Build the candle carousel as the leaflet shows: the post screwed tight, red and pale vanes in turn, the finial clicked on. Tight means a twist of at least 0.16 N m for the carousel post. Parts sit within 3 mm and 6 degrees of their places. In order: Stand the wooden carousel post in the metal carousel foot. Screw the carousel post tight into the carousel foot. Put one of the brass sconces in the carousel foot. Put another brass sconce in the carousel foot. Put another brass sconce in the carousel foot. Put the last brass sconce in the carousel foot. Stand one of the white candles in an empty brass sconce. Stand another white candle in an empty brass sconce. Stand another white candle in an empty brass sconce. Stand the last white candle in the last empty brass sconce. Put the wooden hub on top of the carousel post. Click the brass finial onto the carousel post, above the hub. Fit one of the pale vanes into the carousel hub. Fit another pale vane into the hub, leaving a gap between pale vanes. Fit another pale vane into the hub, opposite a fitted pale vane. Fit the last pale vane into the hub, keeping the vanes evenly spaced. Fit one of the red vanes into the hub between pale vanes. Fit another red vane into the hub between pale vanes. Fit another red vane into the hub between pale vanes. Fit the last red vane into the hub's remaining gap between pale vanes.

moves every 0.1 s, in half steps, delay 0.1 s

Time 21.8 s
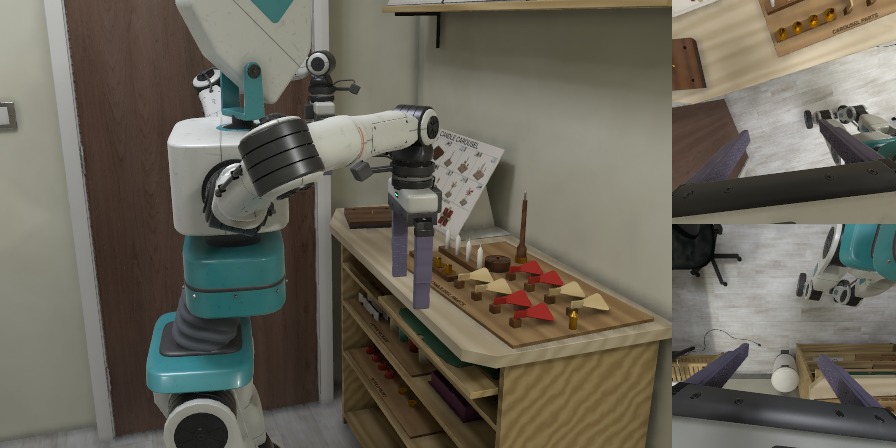C517 R530607511500600500484500599128e486540450 L492595690500600500514500401128e420544705

hold
L500500491
L499498478
L499492455
L498482436
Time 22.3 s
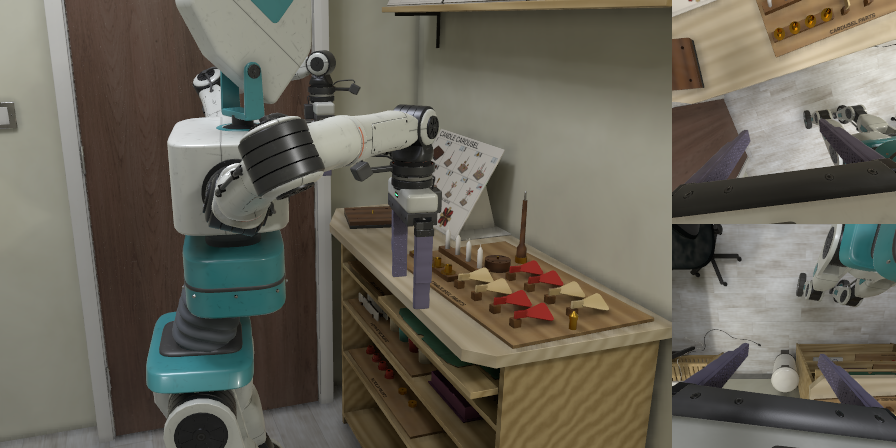C517 R530607511500600500484500599128e486540450 L492595686501600501515500401128e421544705

L498468424
L499454421
L500452432
L500462448
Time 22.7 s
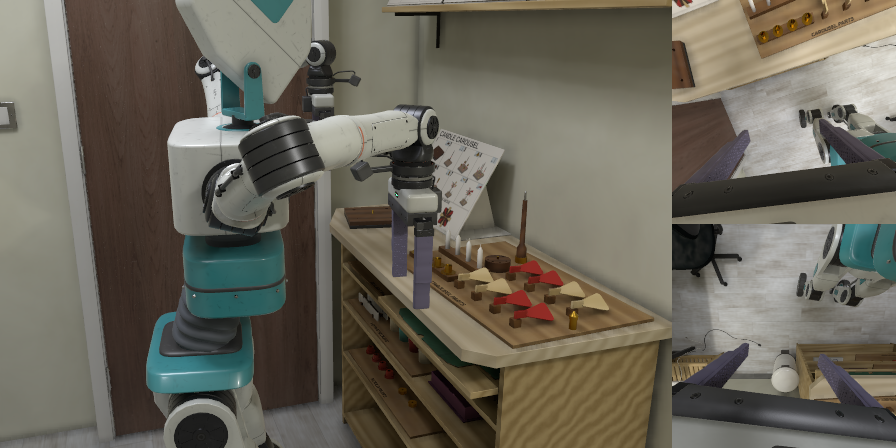C517 R530607511500600500484500599128e486540450 L492586669500600502514502401128e424530699

L500476470
L499490489
hold
hold
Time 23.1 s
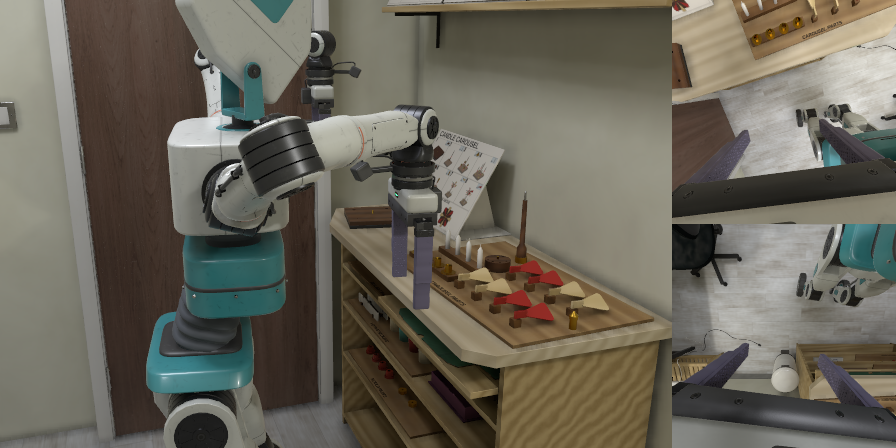C517 R530607511500600500484500599128e486540450 L492583665500600501514501401128e424527697

hold
R500494500 L502494499
R500482500e500482500 L500482500e499478498
R500470500e500468500 L500470500e499466498
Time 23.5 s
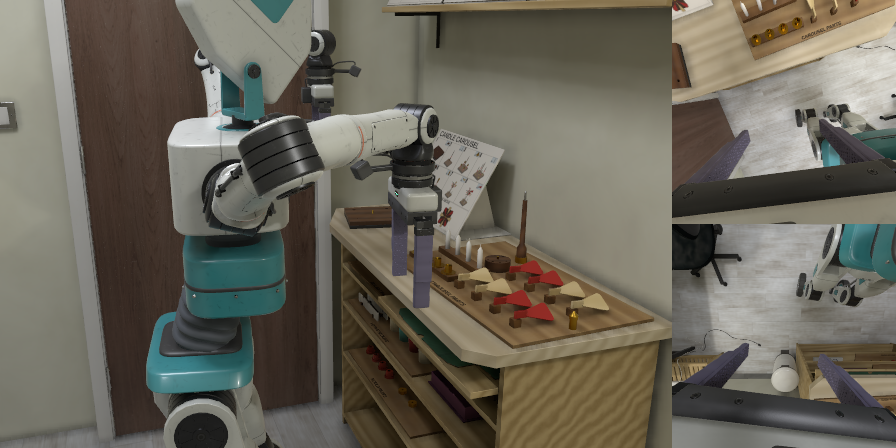C517 R530606511500600500484500599128e486540450 L492582665500600500514500401128e425527697

R500470500e500466500 L500470500e500466500
R500482500e500480500 L500482500e500480500
hold
hold
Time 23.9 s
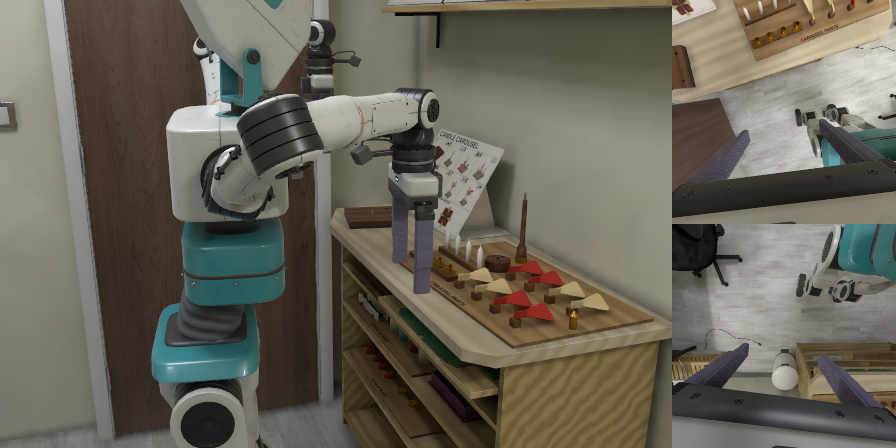C517 R530601511500600500484500599128e486533450 L492577665500600500514500401128e424520697

hold
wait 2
B500500503
B499500508
B498500514
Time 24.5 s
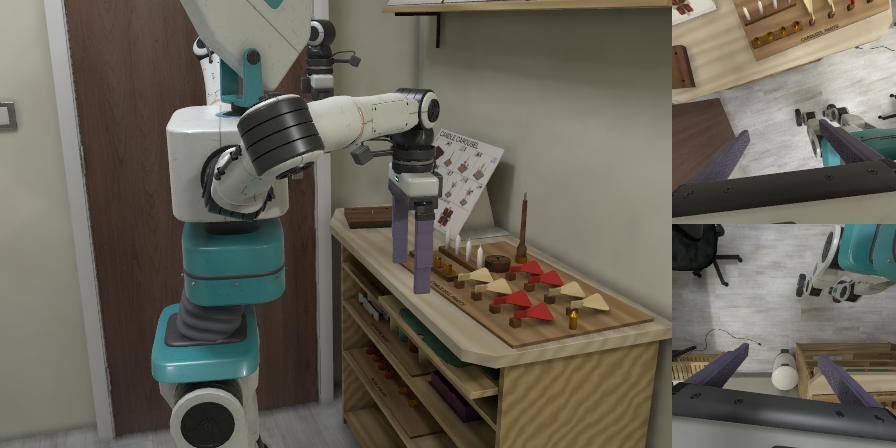C517 R530601511500600500483500599128e486533451 L492577665500600500515500401128e424520697

B497500520
L498500501 B497500525
B496500531
R501500502 B496500536
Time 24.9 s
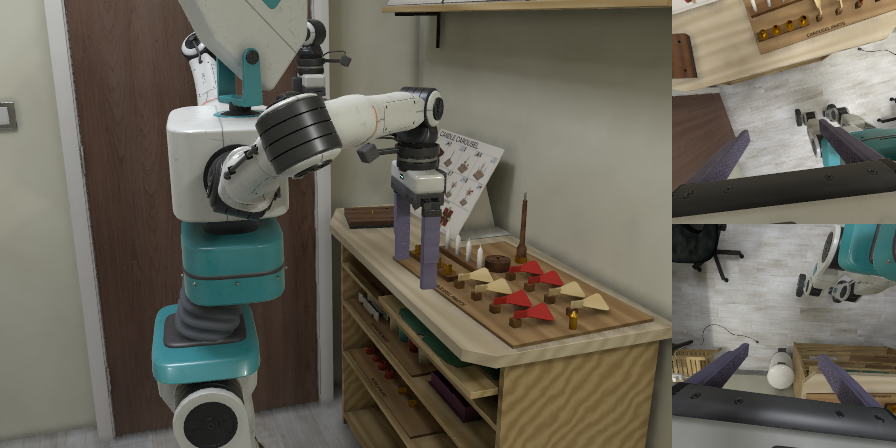C517 R533601516500600500478500598128e492533453 L485577668500600501520500402128e416520695

B495500541
B494500546
B494499551
L498500501 B493499556
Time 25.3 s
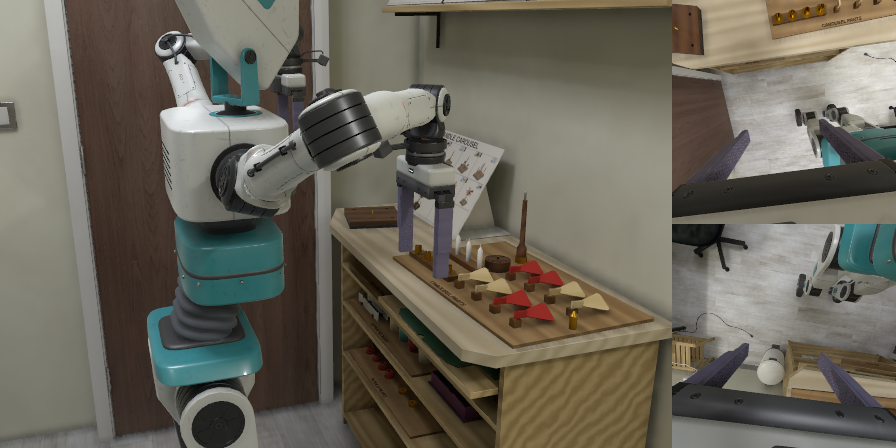C517 R538601530500600500464500593128e509533463 L469577673500600501534500406128e393521689

B493500560
B492500564
B492499567
B491499571
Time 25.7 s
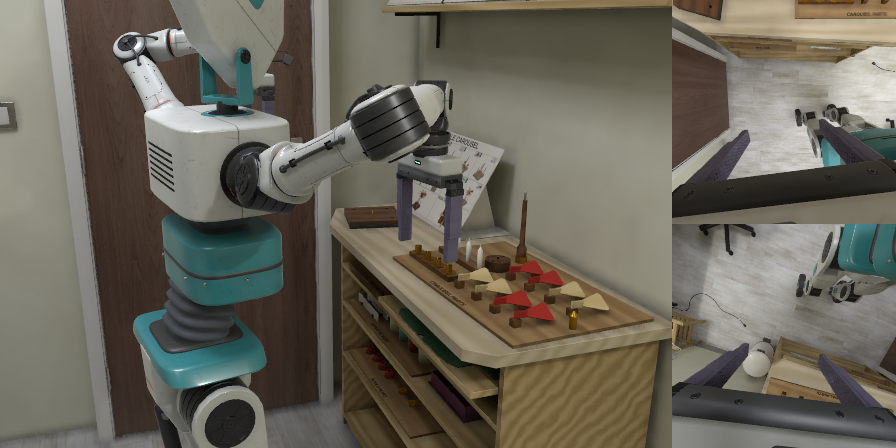C517 R541601549500600500447500585128e526533478 L446577676500600500552500414128e368521677

R500500500 B491500574
B491500576
L498500501 B491499578
B490499581
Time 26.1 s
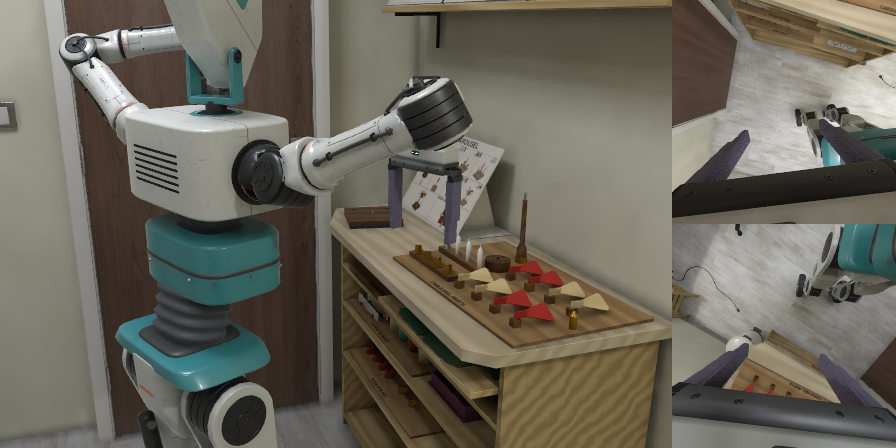C517 R541601572500600500429500570128e542533500 L419577674500600501570500428128e342521657

B490499582
B490499583
B490499584
B489499585
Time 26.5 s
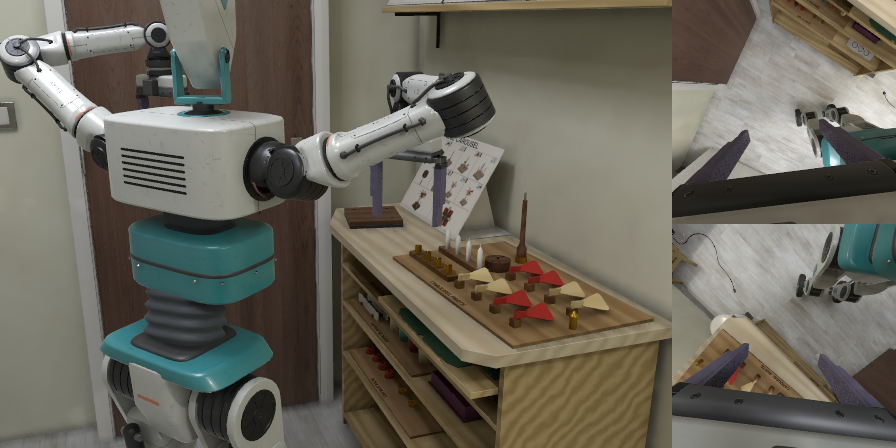C517 R534601596500600500413500550128e554533527 L390577664500600501586500448128e320521628

R500500500 B489499584
B490500583
B490500583
B490499582
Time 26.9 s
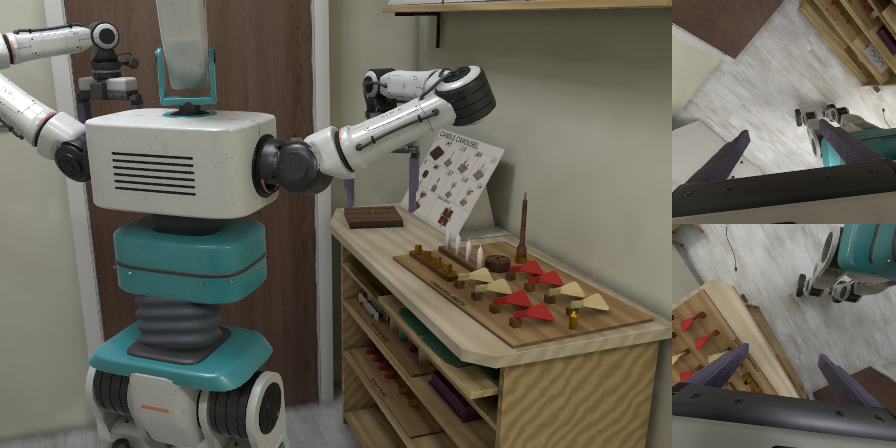C517 R523601615500600500404500529128e557533549 L367577649500600501595500469128e309521603

B490499580
B491499578
B491499575
B491499573
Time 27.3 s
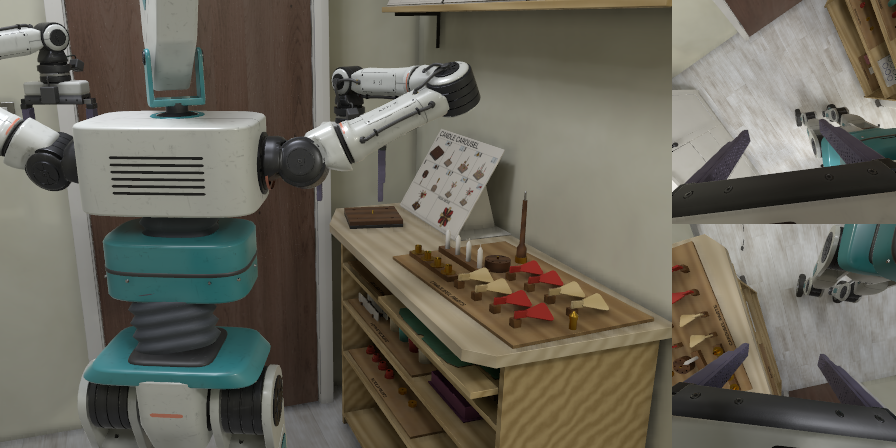C517 R506601634500600500400500505128e556533578 L347577628500600501600500493128e302521568

B492500570
B492500566
B492500562
B493499558
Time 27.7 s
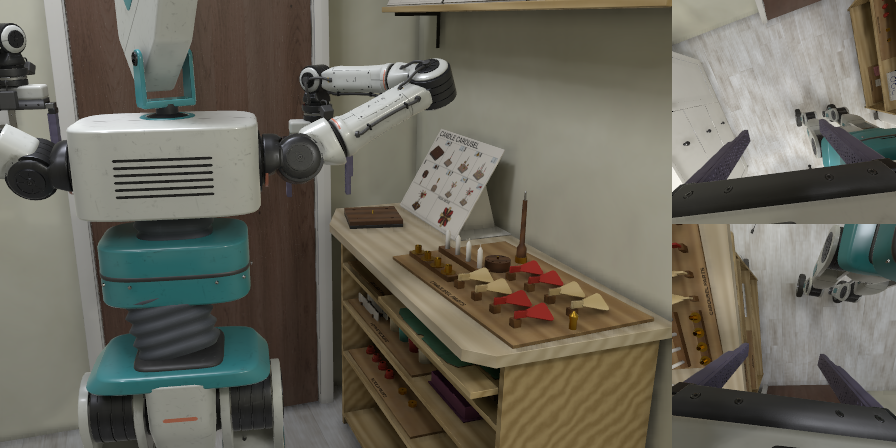C517 R485601647500600500402500481128e546533607 L333577603500600501598500518128e304521531

B494499554
B494500550
B494500545
L500500500 B495500539
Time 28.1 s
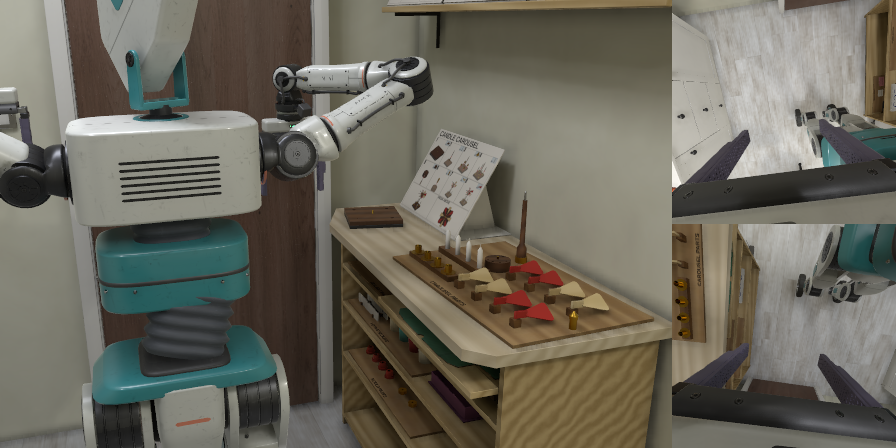C517 R472601652500600500406500467128e539533619 L328577587500600501595500532128e308521514

R502500499 B496500534
R503500501 B497500529
B497500524
B498500518
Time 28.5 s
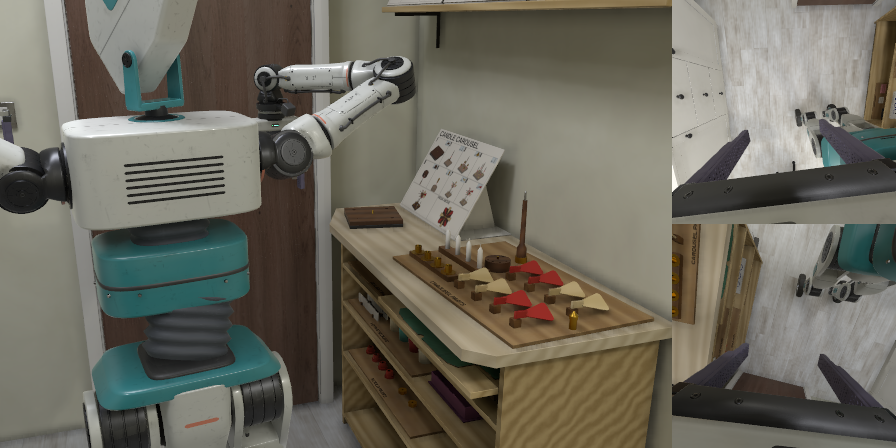C517 R462601655500600500410500457128e532533629 L325577574499600501591500542128e314521500

R502500499 L501500502 B498500512
B499500506
B501500500
B507500494
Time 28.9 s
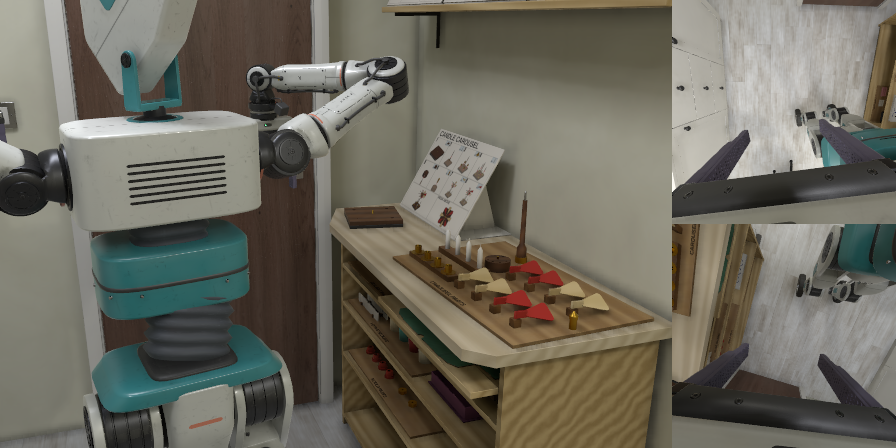C517 R458601655500600500412500453128e530533632 L325577569499600500589500545128e316520496

B514500487
B522500480
B529499474
B535499468
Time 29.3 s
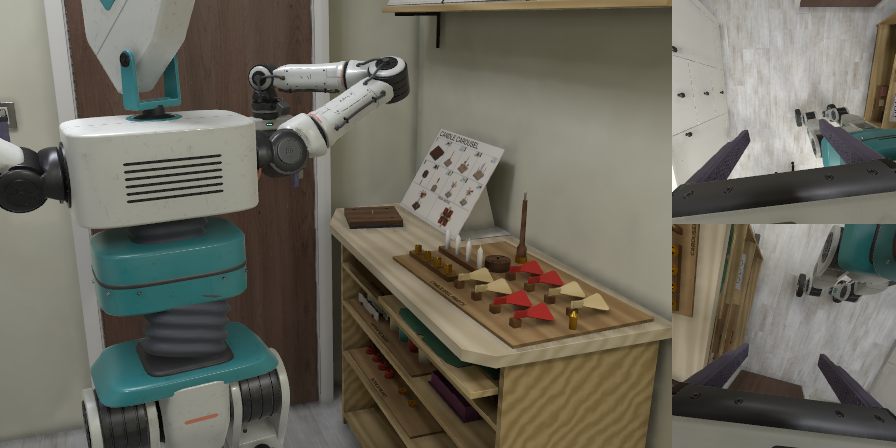C517 R460600660500600500410500457128e530533634 L323577581499600501591500541128e309520510

R501502502 B541498462
L499500503 B547498457
B553498452
R501500502 B558498448
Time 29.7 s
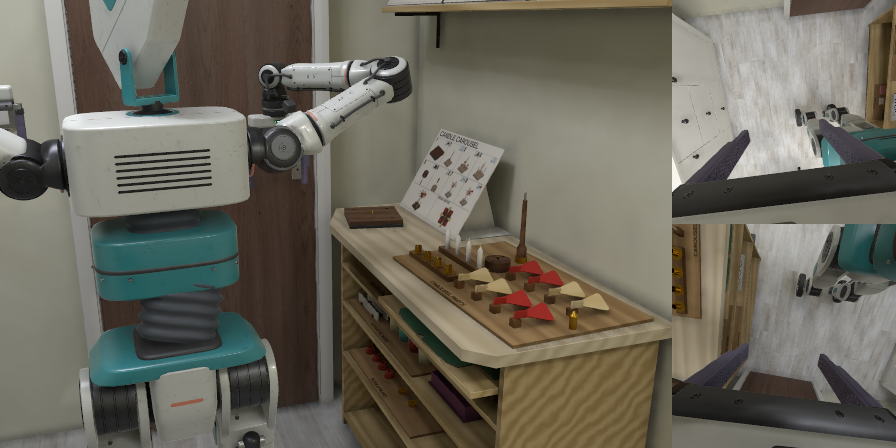C517 R466601672500600501405500469128e533534639 L319577611499600500595500530128e297520545

B561497444
B564496441
L503500501 B567496438
B569496436
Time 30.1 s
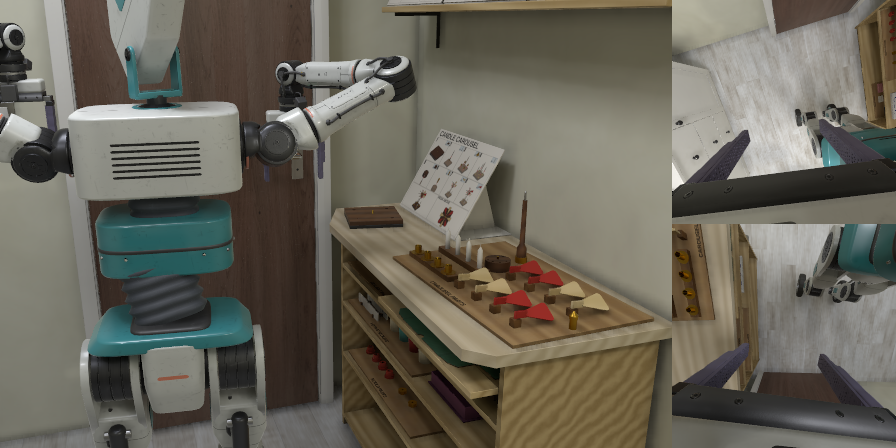C517 R476600689500600501401500486128e536534644 L321577654500600500599500512128e287520594

L501500502 B570496435
B570496435
B570496436
B569496437
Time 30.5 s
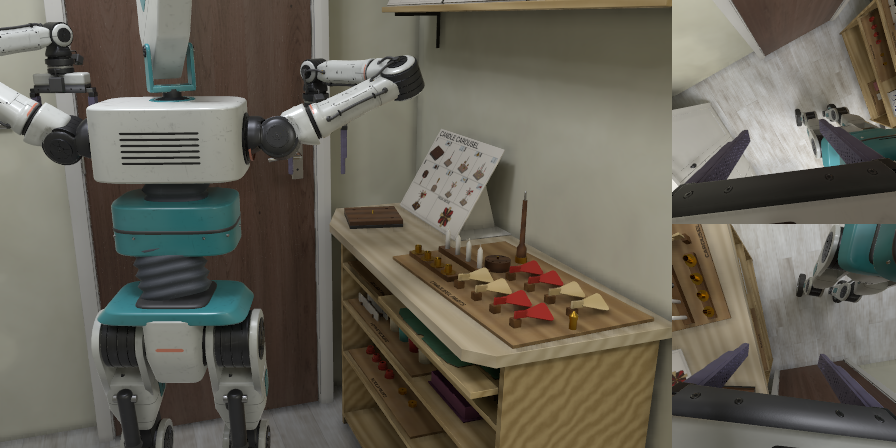C517 R489600704500600501400500503128e540534648 L331577697500600500600500495128e286520637

B566496439
B563496441
R501500497 B560496444
B557497448
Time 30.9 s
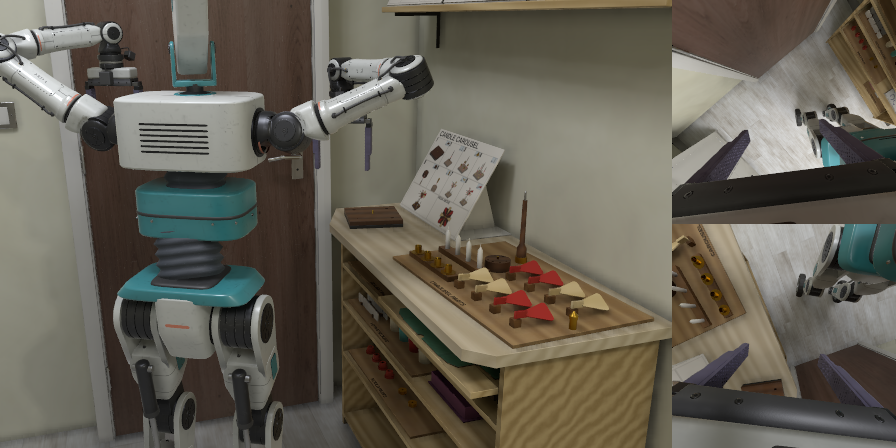C517 R508601718500600501403500524128e547534653 L352577744500600500597500474128e298520700

B552498453
B546499458
B540499463
B534499469
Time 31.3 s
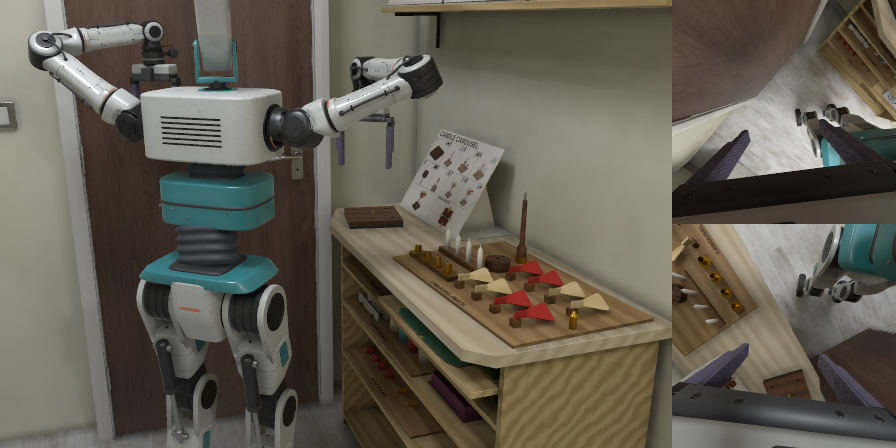C517 R522601725500600500407500538128e551534656 L371577773500600500592500461128e310520735

L499500498 B527499475
B520500481
B513500488
R498500501 L496500497 B506500494
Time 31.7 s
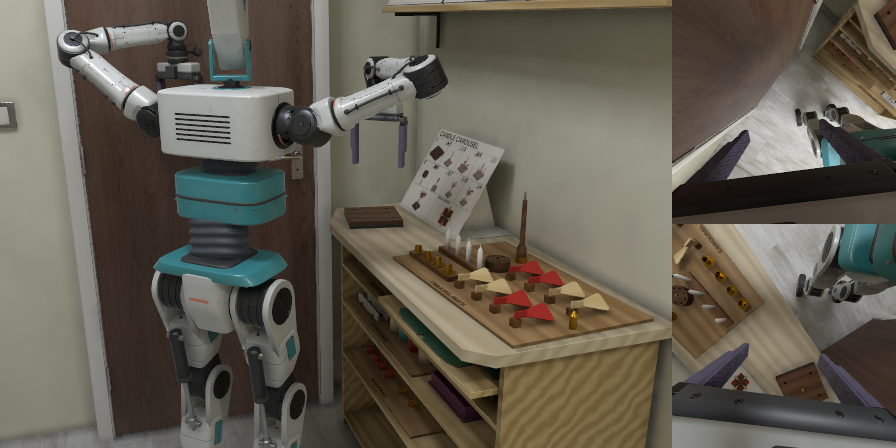C517 R530601728500600500410500544128e553534656 L382577786500600500589500455128e317520749

R498500501
hold
hold
hold
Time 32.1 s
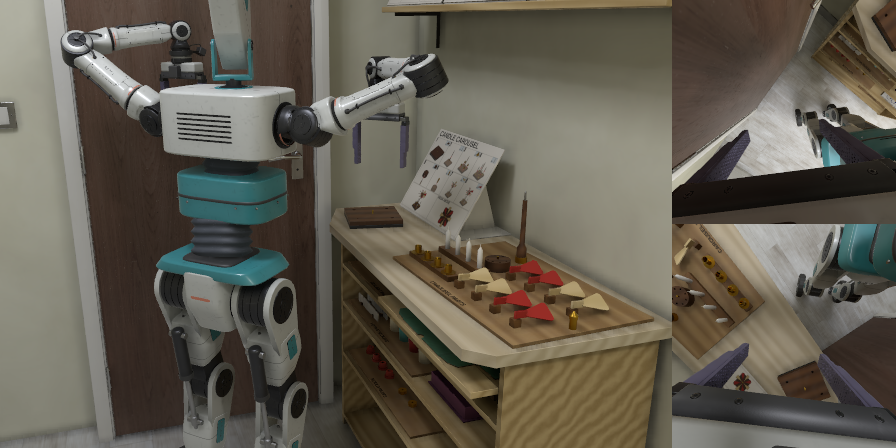C517 R530601728500600500411500545128e553533657 L383577787500600501589500454128e318520751

hold
R504498500500502500500
R515496499502510499500
R535492497501520497500e497502486
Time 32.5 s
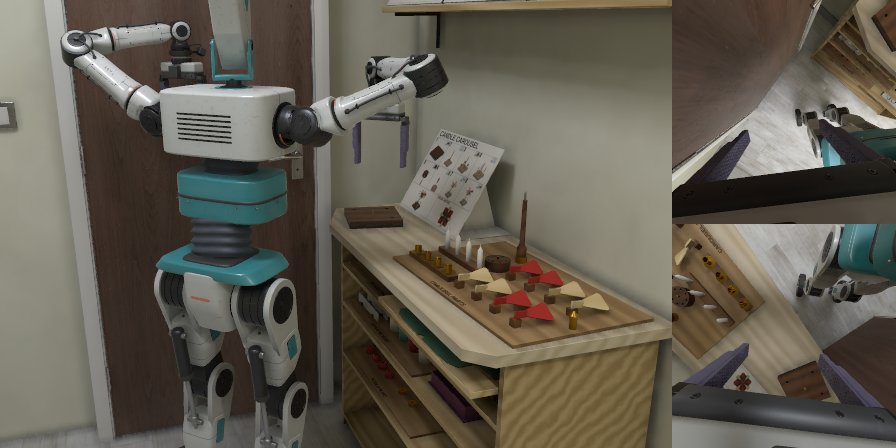C517 R531600728500600500411500545128e553533657 L383577787500600501589500454128e318520751

R554488496503532496500e492498481
R572482491503542496500e492502472
R585480482503550496500e492508468
R596482472503558496500e491510466
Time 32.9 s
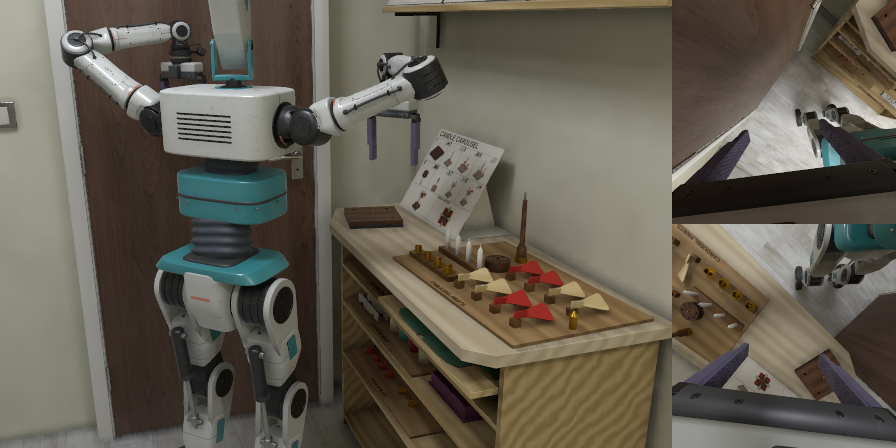C517 R542598727502600502424500564128e552534652 L383577787500600501589500454128e318520751

R599484461503562496500e490512464
R599488452502564499500e493518465
R594492443500566500500e492520468
R585498439500562500500e492518472
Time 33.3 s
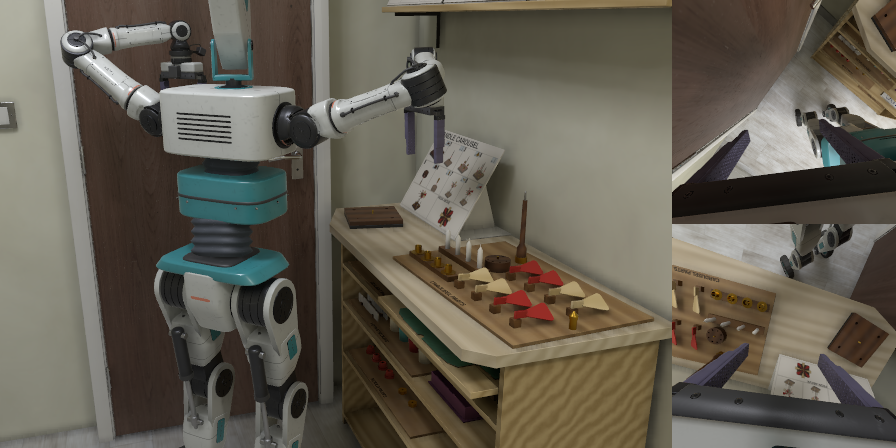C517 R563594720504600503460499592128e551538644 L383577787500600501589500454128e318520751

R572504439499556503500e494520476
R560508443497550504500e497520481
R548510450496542502500e496516484
R534510462496532502500e499514489
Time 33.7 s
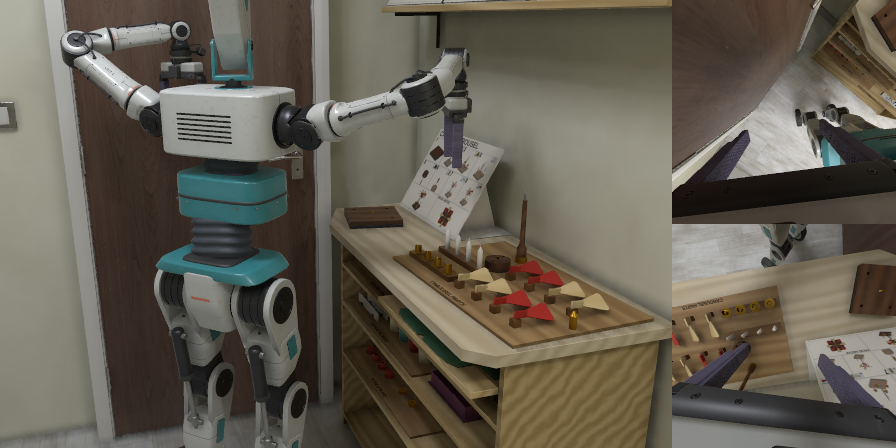C517 R581595706501600502507498600128e550544638 L383577787500600501589500454128e318521751

R520506474496522502500e499508494
R510504485498510501500e498502496
Re499502498
hold
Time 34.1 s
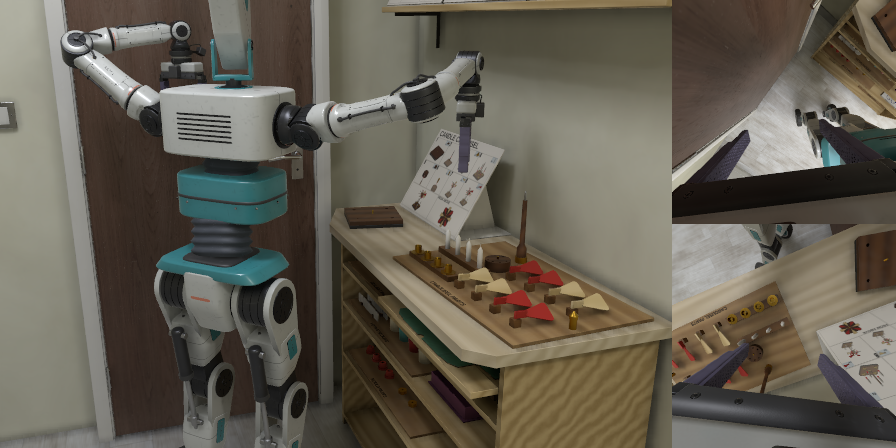C517 R585596702500600500520500598128e549545637 L383577787500600501589500454128e318520751

hold
hold
R504500498500502500500
R511502494502502499500e502508499
R519502490502504499500e503514496
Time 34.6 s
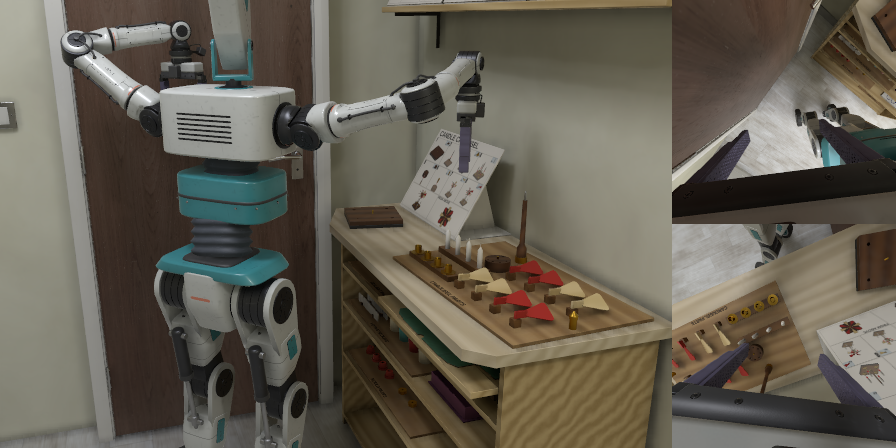C517 R586596701500600500521500598128e549546637 L383577787500600501589500454128e318520751

R527504488504504500500e503516496
R534506482504504500500e502520495
R538508478504506498500e506526499
R541512476504506500500e506528499
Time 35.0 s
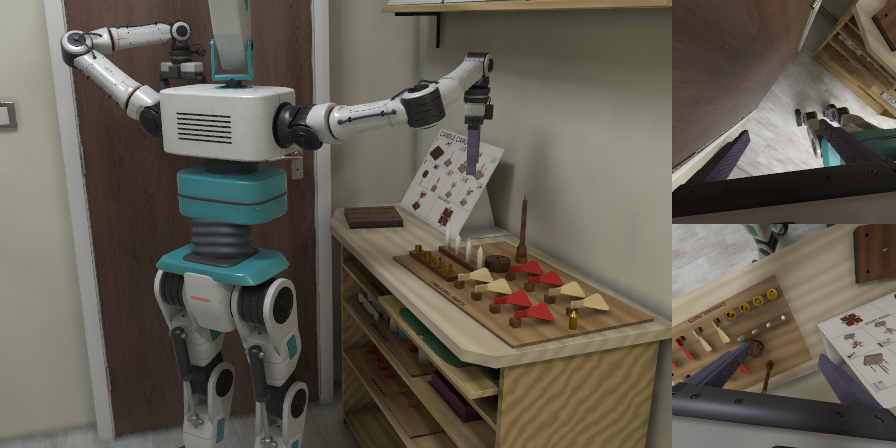C517 R592597698501600504524496597128e550551636 L383577787500600501589500454128e318520751

R546516476504506500500e508532502
R548518475504506498500e510534506
R546520476502504499500e509530509
R544520477500502500500e512526514
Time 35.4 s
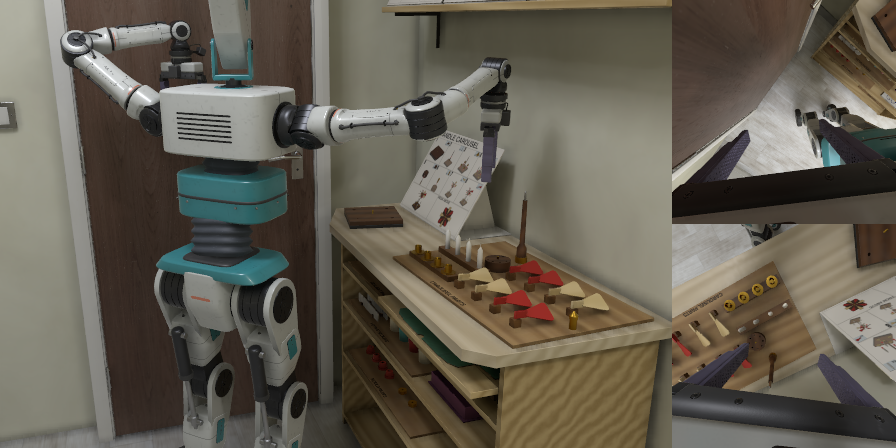C517 R603601693501600507528493596128e552558637 L383577787500600501589500454128e318521751

R542520478500502500500e513526516
R540520481498502501500e514522518
R536516483e515516524
R534512487496500500500
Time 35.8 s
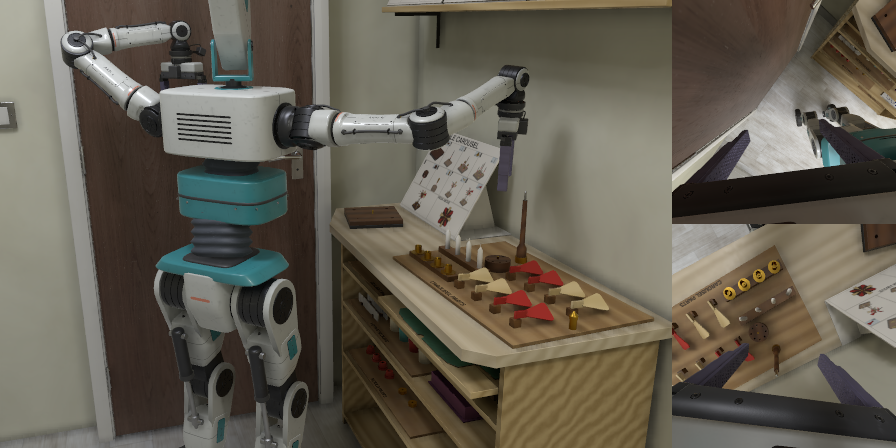C517 R611605688500600507530493595128e554562641 L383577787500600501589500454128e318521751

R531508486495500498500
R527504488495498498500
R524500490495498498500e509500520
R520496491495500498500e507492517
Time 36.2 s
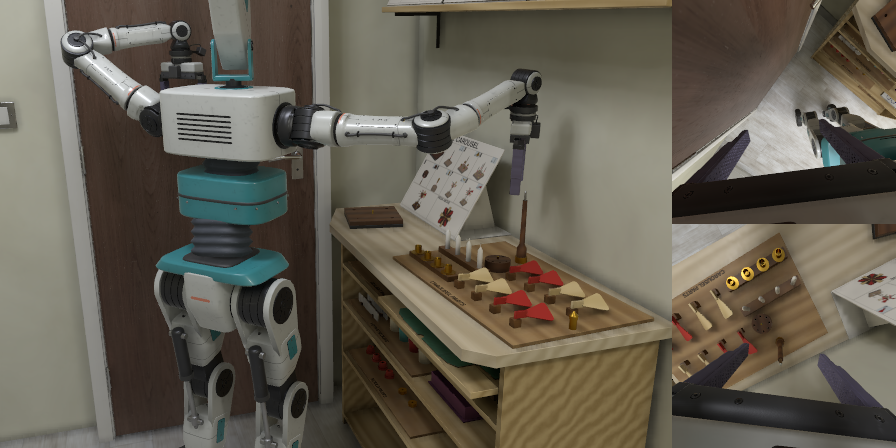C517 R617607686499600504529496596128e557564647 L383577787500600501589500454128e318521751

R518494491e507494517
R515494490496500497500e505496513
R510496493e501498511
R505496497497500499500e499498507
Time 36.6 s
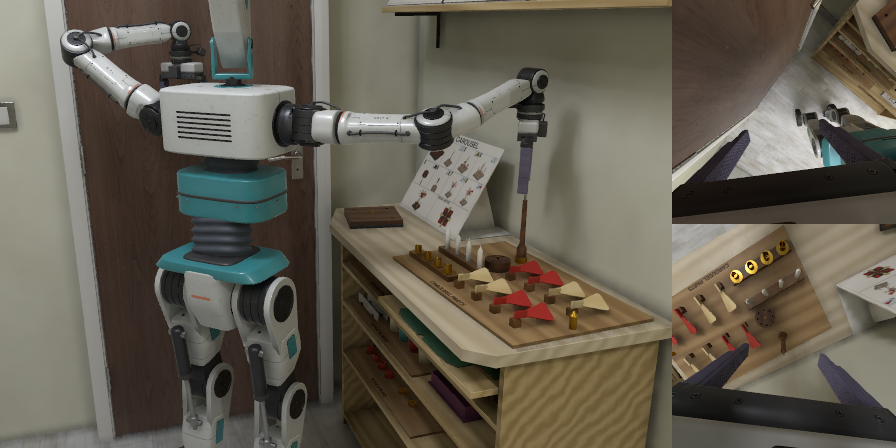C517 R622606683500600501529499596128e559563651 L383577787500600501589500454128e318520751

Re499498503
R502500499
hold
hold
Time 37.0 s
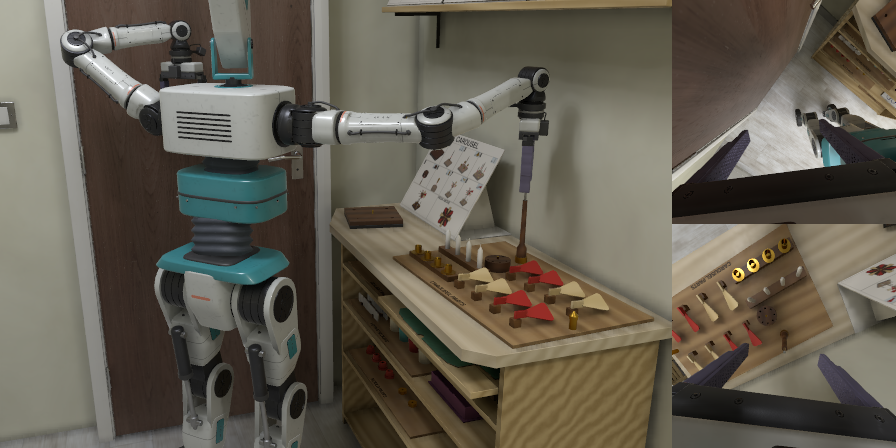C517 R622605683500600500529500596128e559563651 L383577787500600501589500454128e318520751

hold
R501510502500500500460 L500496500
R501528502500500500460
R501550502500500500460
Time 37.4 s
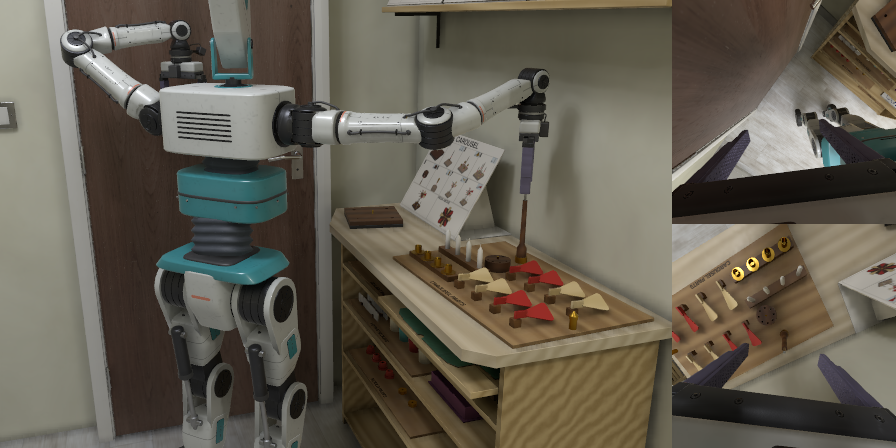C517 R622608683500600500529500596128e559563651 L383576787500600501589500454128e318520751

R501564502
R500568500503500501460
R500564500503500501460
R500550500500500500460
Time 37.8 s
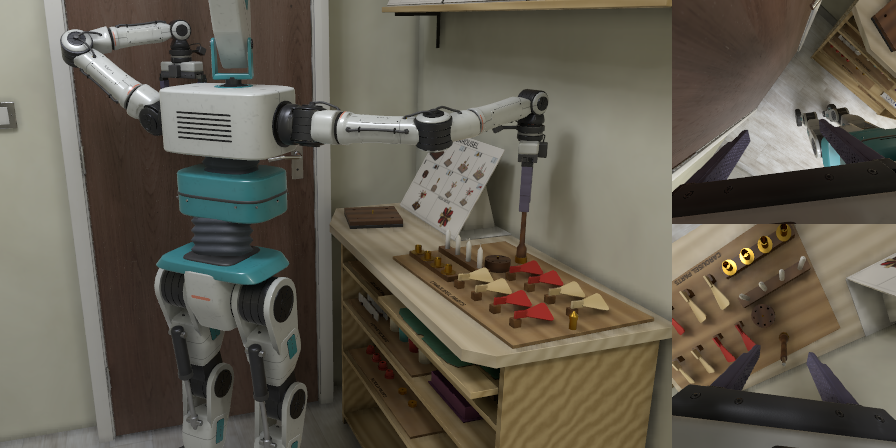C517 R622623683500600500529500596065e557564647 L383576787500600501589500454128e318520751

R501534502500500500471
R501520502
R500510500
hold
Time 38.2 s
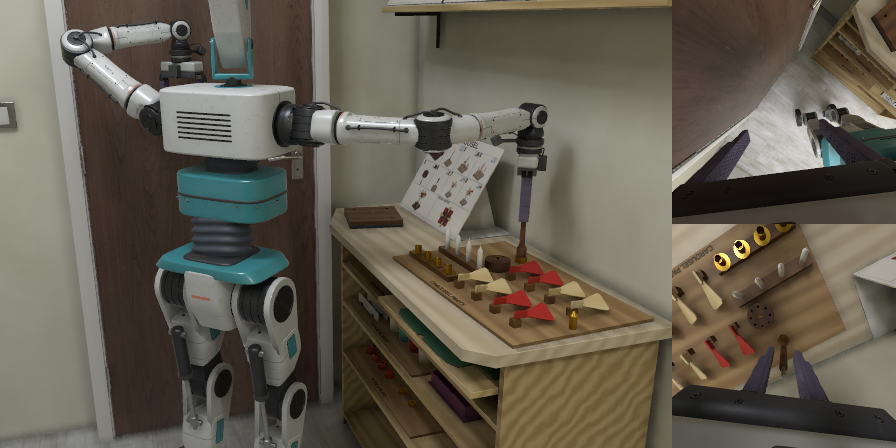C517 R622628684500600500529500596036e557565647 L383576787500600501589500454128e318520751

R500500500
R500500500500500500464
hold
hold
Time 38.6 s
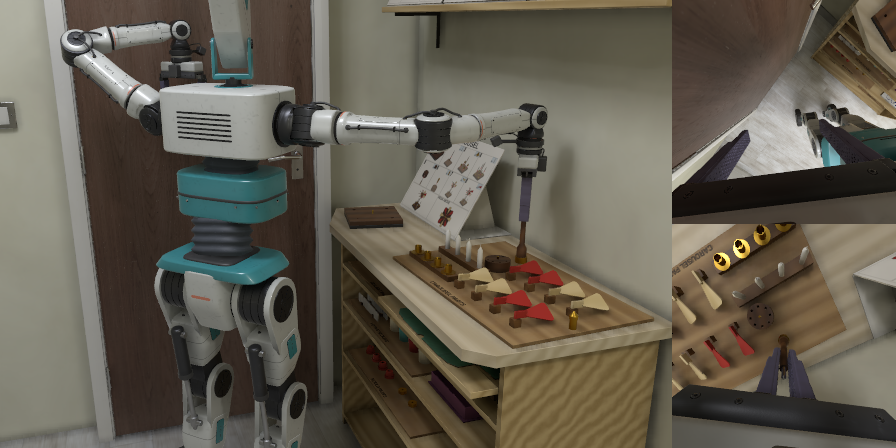C517 R622628683500600500529500596012e557565647 L383576787500600501589500454128e318520751

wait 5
R500502500
hold
hold
R498486501
R498468501
R496454502
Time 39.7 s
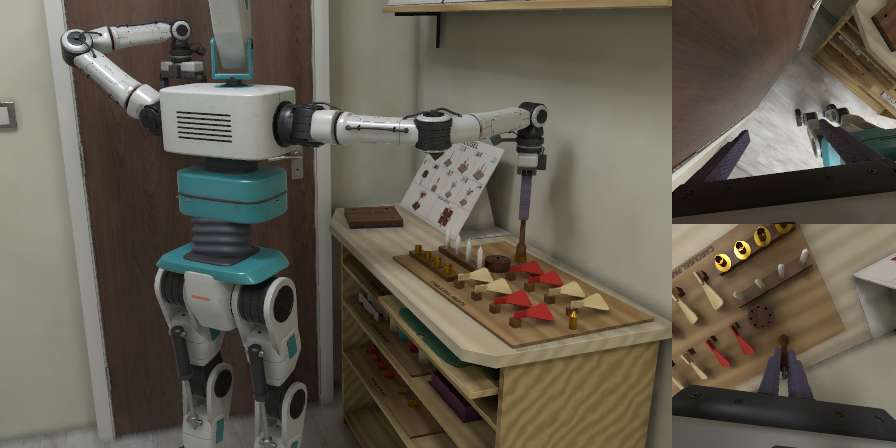C517 R622625684500600500529500596012e557564647 L383576787500600501589500454128e318520751

R490450507500498500500
R473454530500496500500
R452462555500492500500
R429470580500478500500
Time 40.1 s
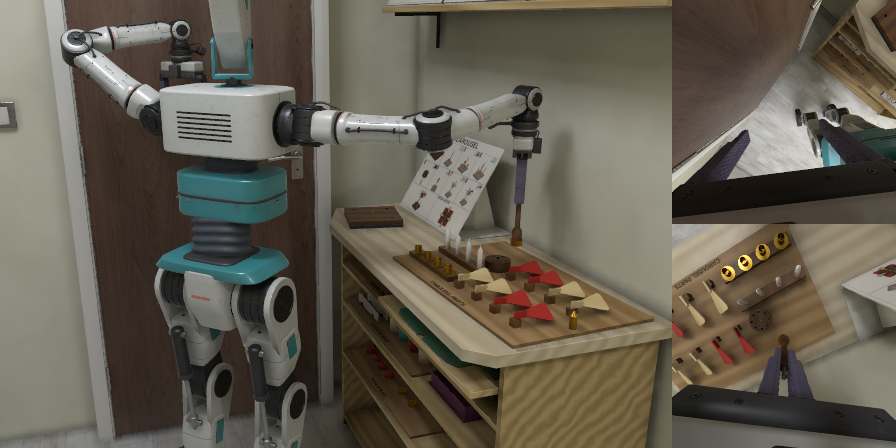C517 R616615690501600500525500597012e557564646 L383576787500600501589500454128e318520751

R414478598500464500500
R409488602501454502500
R409492602502450504500
R409492602501448502500
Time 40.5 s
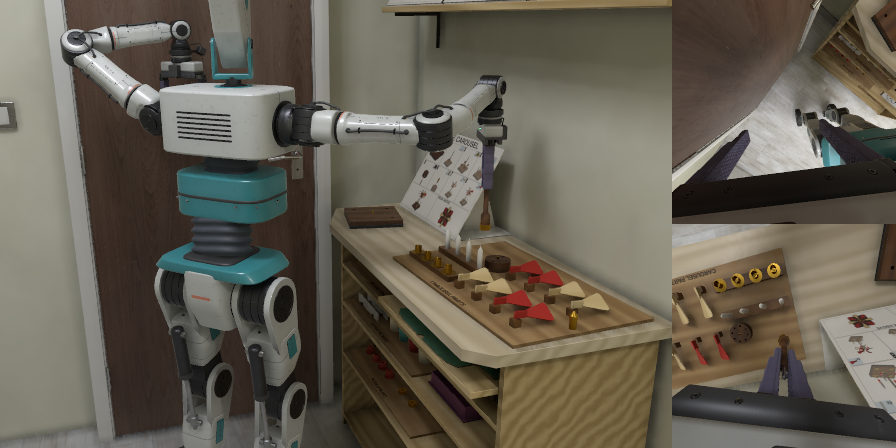C517 R599612709501600500498500600012e558564648 L383576787500600501589500454128e318520751

R408492601501448502500
R408492603501450502500e518502563
R409494605501450502500e517500575
R411498606501450502500
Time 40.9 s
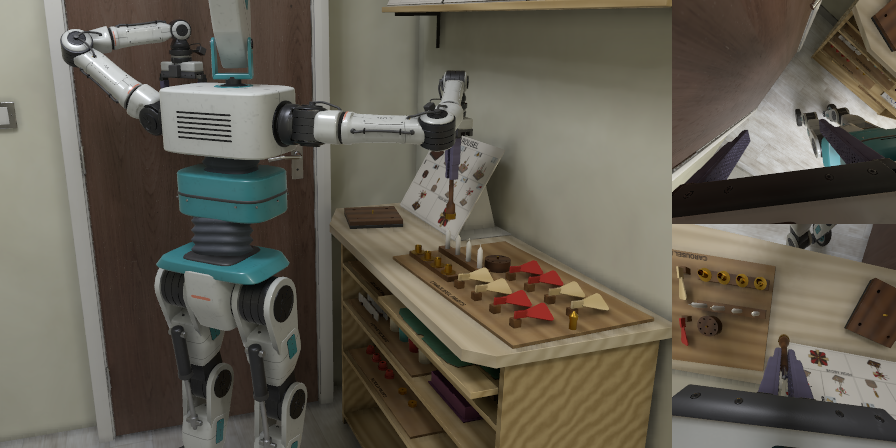C517 R576610733500600500456500590012e562565663 L383576787500600501589501454128e318519751

R410502604501450502500
R410500604500448500500
R413500605500448500500e495494602
R415502604501450502500e489484599
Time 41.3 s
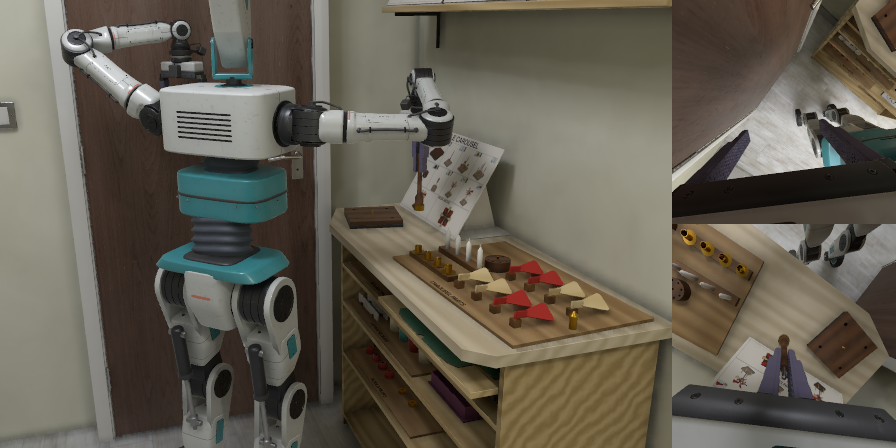C517 R559610753500600500428500569012e563567679 L383576787500600501589501454128e318520751

R414504602503452501500e480486599
R410510600503452501500e473482598
R412516594502454499500e466486595
R427520584502466499500e464496585
